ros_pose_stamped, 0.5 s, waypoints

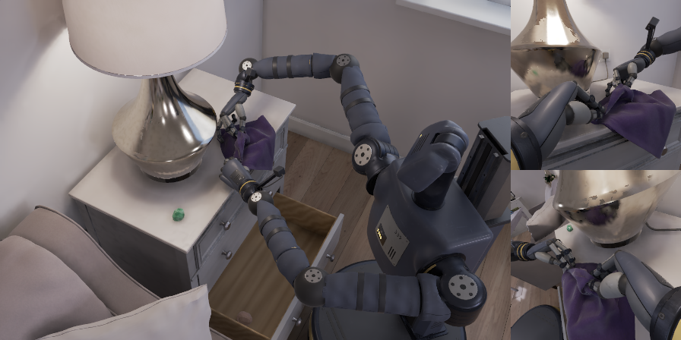R 383 -536 777, -12 76 -63, 99 6 -11, 0, tips 18 43 123, 26 52 126, 6 45 124, -14 105 120, -22 42 51. L 420 -428 759, -20 -75 -63, -60 60 -52, 0, tips 14 -42 126, 25 -48 125, 6 -52 127, -10 -43 56, -22 -42 51. Camera 692 662 2007, -19 -63 -75, -96 28 1
right_pose: {position: {x: 0.3827, y: -0.5356, z: 0.7772}, orientation: {x: -0.638, y: -0.640, z: -0.254, w: 0.344}}
right_gripper: {position: 0.0000}
right_thumb: {thumb_x: 0.0179, thumb_y: 0.0430, thumb_z: 0.1233}
right_index: {index_x: 0.0255, index_y: 0.0522, index_z: 0.1263}
right_middle: {middle_x: 0.0055, middle_y: 0.0455, middle_z: 0.1237}
right_ring: {ring_x: -0.0140, ring_y: 0.1050, ring_z: 0.1200}
right_little: {little_x: -0.0217, little_y: 0.0420, little_z: 0.0511}
left_pose: {position: {x: 0.4198, y: -0.4281, z: 0.7591}, orientation: {x: 0.253, y: -0.866, z: 0.368, w: 0.225}}
left_gripper: {position: 0.0000}
left_thumb: {thumb_x: 0.0140, thumb_y: -0.0419, thumb_z: 0.1256}
left_index: {index_x: 0.0254, index_y: -0.0482, index_z: 0.1251}
left_middle: {middle_x: 0.0064, middle_y: -0.0518, middle_z: 0.1274}
left_ring: {ring_x: -0.0101, ring_y: -0.0427, ring_z: 0.0556}
left_little: {little_x: -0.0219, little_y: -0.0418, little_z: 0.0509}

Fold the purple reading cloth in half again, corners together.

right_pose: {position: {x: 0.3838, y: -0.5367, z: 0.7744}, orientation: {x: -0.640, y: -0.638, z: -0.252, w: 0.347}}
right_thumb: {thumb_x: 0.0196, thumb_y: 0.0721, thumb_z: 0.1077}
right_index: {index_x: 0.0179, index_y: 0.0328, index_z: 0.1176}
right_middle: {middle_x: 0.0046, middle_y: 0.0337, middle_z: 0.1160}
right_ring: {ring_x: -0.0120, ring_y: 0.0991, ring_z: 0.1224}
right_little: {little_x: -0.0216, little_y: 0.0420, little_z: 0.0511}
left_pose: {position: {x: 0.4202, y: -0.4289, z: 0.7569}, orientation: {x: 0.254, y: -0.866, z: 0.367, w: 0.225}}
left_thumb: {thumb_x: 0.0198, thumb_y: -0.0804, thumb_z: 0.1063}
left_index: {index_x: 0.0177, index_y: -0.0312, index_z: 0.1164}
left_middle: {middle_x: 0.0040, middle_y: -0.0300, middle_z: 0.1141}
left_ring: {ring_x: -0.0106, ring_y: -0.0421, ring_z: 0.0557}
left_little: {little_x: -0.0213, little_y: -0.0410, little_z: 0.0513}
